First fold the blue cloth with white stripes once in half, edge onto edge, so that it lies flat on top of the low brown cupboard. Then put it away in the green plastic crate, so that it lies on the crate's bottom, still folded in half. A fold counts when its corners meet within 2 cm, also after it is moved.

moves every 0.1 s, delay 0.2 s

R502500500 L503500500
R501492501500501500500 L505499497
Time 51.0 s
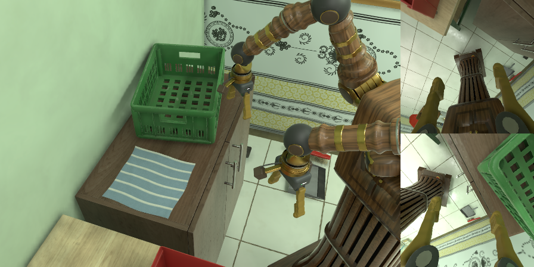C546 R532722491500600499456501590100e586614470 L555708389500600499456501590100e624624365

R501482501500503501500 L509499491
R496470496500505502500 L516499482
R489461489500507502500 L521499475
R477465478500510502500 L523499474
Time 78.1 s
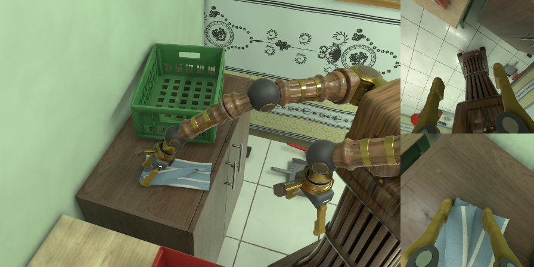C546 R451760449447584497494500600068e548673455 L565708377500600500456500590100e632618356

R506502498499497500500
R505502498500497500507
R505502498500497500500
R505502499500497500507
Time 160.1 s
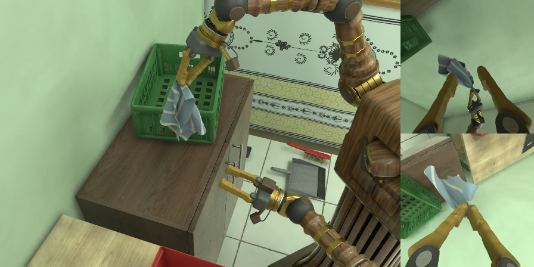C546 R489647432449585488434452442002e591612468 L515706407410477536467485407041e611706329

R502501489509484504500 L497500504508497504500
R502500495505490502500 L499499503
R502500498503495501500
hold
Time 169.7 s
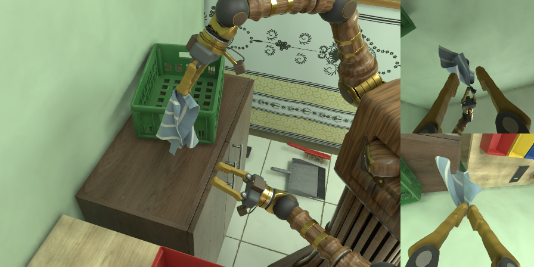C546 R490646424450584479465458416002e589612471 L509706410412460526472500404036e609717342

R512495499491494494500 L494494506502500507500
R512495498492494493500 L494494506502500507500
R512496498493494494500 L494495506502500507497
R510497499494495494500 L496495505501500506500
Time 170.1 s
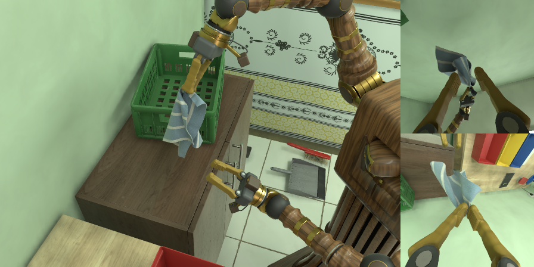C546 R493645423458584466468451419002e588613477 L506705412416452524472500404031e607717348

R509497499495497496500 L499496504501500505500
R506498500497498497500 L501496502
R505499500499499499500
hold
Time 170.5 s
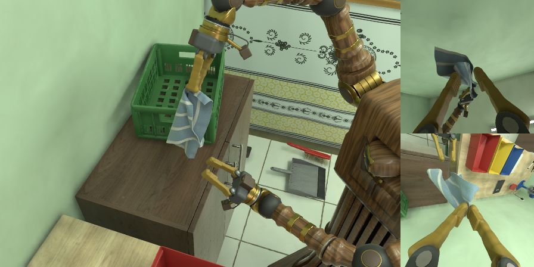C546 R496644422465584459469448421002e586614480 L504704413419446524472500404028e605717352

R503500501
hold
hold
hold
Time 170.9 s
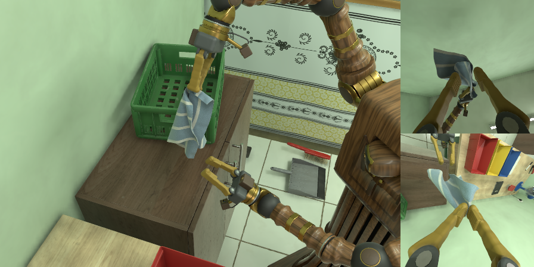C546 R496644422466584458469447421002e586614480 L503703413420445523472500404028e605716352

hold
hold
hold
hold
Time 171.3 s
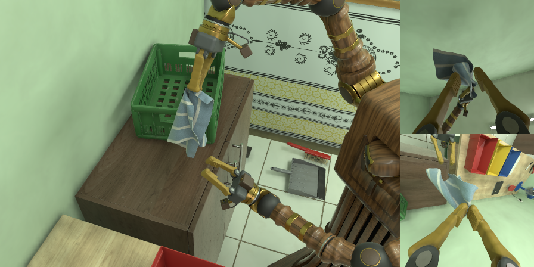C546 R496644422466584458469447421002e586614480 L503703413420445523472500404028e605716352

hold
hold
hold
hold
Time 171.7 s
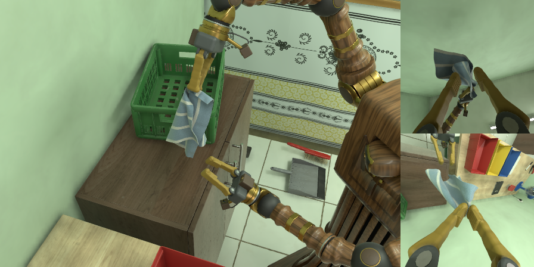C546 R496644422466584458469447421002e586614480 L503703413420445523472500404028e605716352

hold
hold
hold
hold
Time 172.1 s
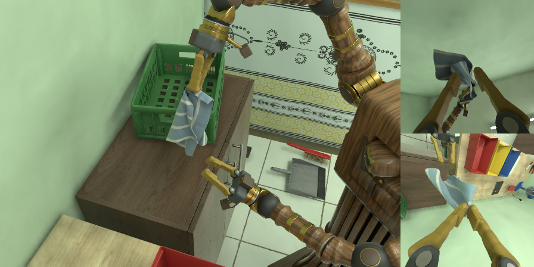C546 R496644422466584458469447421002e586614480 L503703413420445523472500404028e605716352

hold
hold
hold
hold
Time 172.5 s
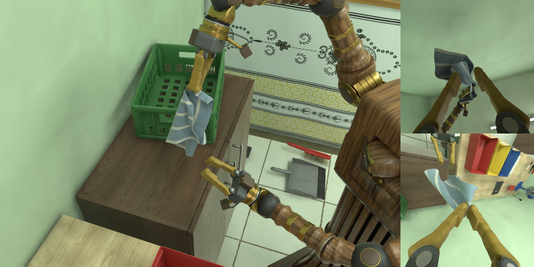C546 R496644422466584458469447421002e586614480 L503703413420445523472500404028e605716352

hold
hold
hold
hold
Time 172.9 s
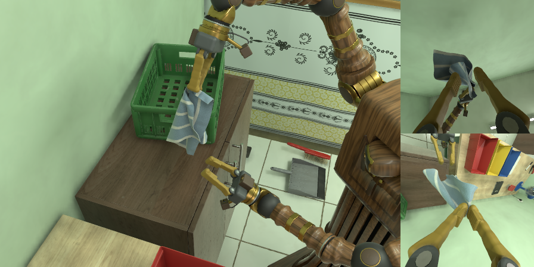C546 R496644422466584458469447421002e586614480 L503703413420445523472500404028e605716352

hold
hold
hold
hold
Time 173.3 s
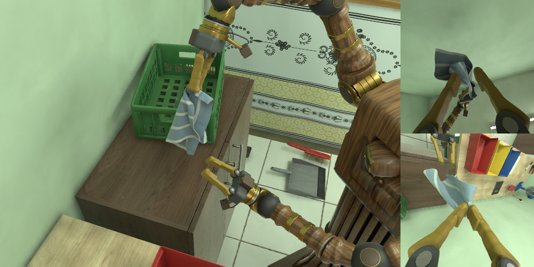C546 R496644422466584458469447421002e586614480 L503703413420445523472500404028e605716352

hold
hold
hold
hold
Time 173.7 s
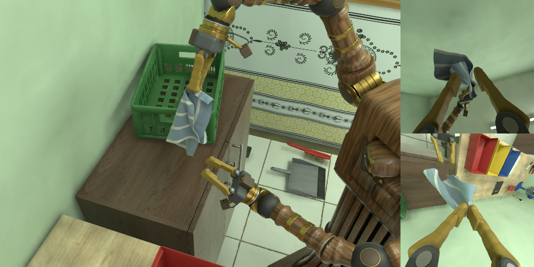C546 R496644422466584458469447421002e586614480 L503703413420445523472500404028e605716352

hold
hold
hold
hold
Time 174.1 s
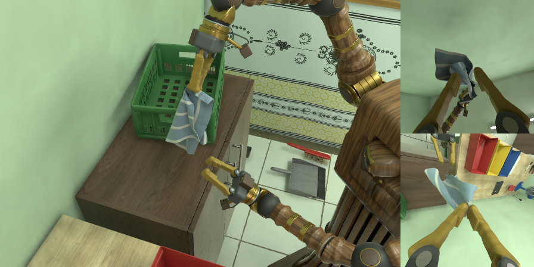C546 R496644422466584458469447421002e586614480 L503703413420445523472500404028e605716352

hold
hold
hold
hold
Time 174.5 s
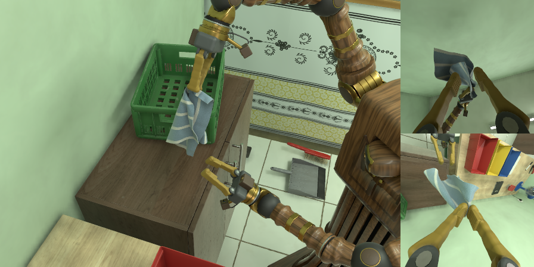C546 R496644422466584458469447421002e586614480 L503703413420445523472500404028e605716352

hold
hold
hold
hold
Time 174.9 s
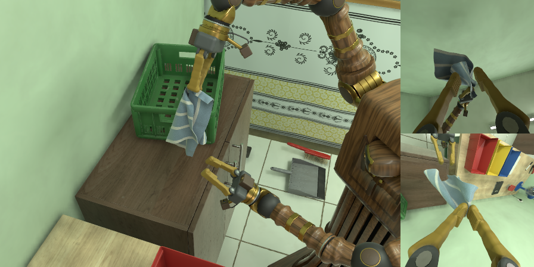C546 R496644422466584458469447421002e586614480 L503703413420445523472500404028e605716352

hold
hold
hold
hold
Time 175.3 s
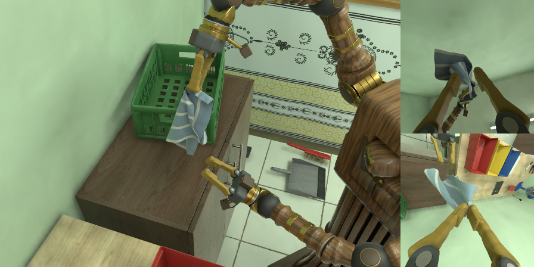C546 R496644422466584458469447421002e586614480 L503703413420445523472500404028e605716352

hold
hold
hold
hold
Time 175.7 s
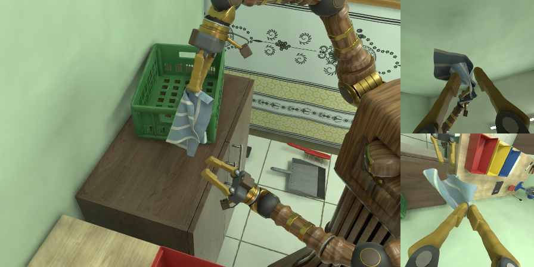C546 R496644422466584458469447421002e586614480 L503703413420445523472500404028e605716352

hold
hold
hold
hold
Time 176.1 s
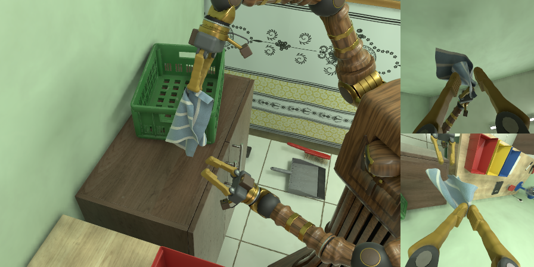C546 R496644422466584458469447421002e586614480 L503703413420445523472500404028e605716352

hold
L500497502
L496494502
L492490504
